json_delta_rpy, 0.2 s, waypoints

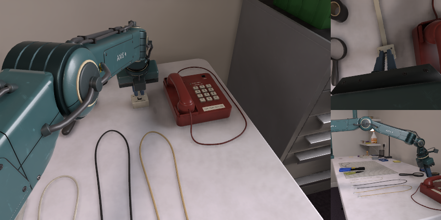R 671 316 53, 27 27 -92, 71 -70 0, 8. Camera 238 -65 489, 62 41 -67, 53 -85 -3

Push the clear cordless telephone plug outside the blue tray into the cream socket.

{"arm": {"position": {"x": 0.5, "y": 1.3, "z": -4.0}, "rotation": {"roll": 0.0, "pitch": -0.1, "yaw": 0.0}, "grip": 0.00}}
